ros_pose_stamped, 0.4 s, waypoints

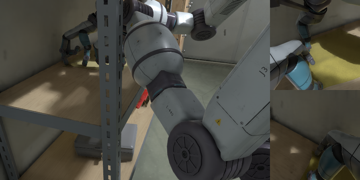R 804 -195 469, -4 26 -96, 99 17 0, 36, tips 22 19 153, 21 96 155, 8 54 93. L 651 -205 469, 0 -28 -96, -100 -2 1, 38, tips 21 -18 153, 21 -98 155, 9 -54 93. Camera 359 517 757, 22 -86 -45, -96 -27 4
right_pose: {position: {x: 0.8039, y: -0.1952, z: 0.4694}, orientation: {x: -0.639, y: -0.758, z: -0.086, w: 0.101}}
right_gripper: {position: 0.0362}
right_thumb: {thumb_x: 0.0224, thumb_y: 0.0188, thumb_z: 0.1533}
right_index: {index_x: 0.0214, index_y: 0.0963, index_z: 0.1545}
right_middle: {middle_x: 0.0082, middle_y: 0.0544, middle_z: 0.0925}
left_pose: {position: {x: 0.6508, y: -0.2051, z: 0.4693}, orientation: {x: 0.708, y: -0.691, z: 0.100, w: 0.102}}
left_gripper: {position: 0.0379}
left_thumb: {thumb_x: 0.0215, thumb_y: -0.0177, thumb_z: 0.1532}
left_index: {index_x: 0.0214, index_y: -0.0978, index_z: 0.1546}
left_middle: {middle_x: 0.0086, middle_y: -0.0543, middle_z: 0.0928}

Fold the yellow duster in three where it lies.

right_pose: {position: {x: 0.7992, y: -0.1963, z: 0.4636}, orientation: {x: -0.639, y: -0.758, z: -0.085, w: 0.101}}
right_gripper: {position: 0.0000}
right_thumb: {thumb_x: 0.0236, thumb_y: 0.0451, thumb_z: 0.1488}
right_index: {index_x: 0.0252, index_y: 0.0715, index_z: 0.1509}
right_middle: {middle_x: 0.0083, middle_y: 0.0536, middle_z: 0.0855}
left_pose: {position: {x: 0.6551, y: -0.2048, z: 0.4641}, orientation: {x: 0.710, y: -0.690, z: 0.099, w: 0.102}}
left_gripper: {position: 0.0000}
left_thumb: {thumb_x: 0.0228, thumb_y: -0.0442, thumb_z: 0.1488}
left_index: {index_x: 0.0248, index_y: -0.0720, index_z: 0.1504}
left_middle: {middle_x: 0.0087, middle_y: -0.0535, middle_z: 0.0858}
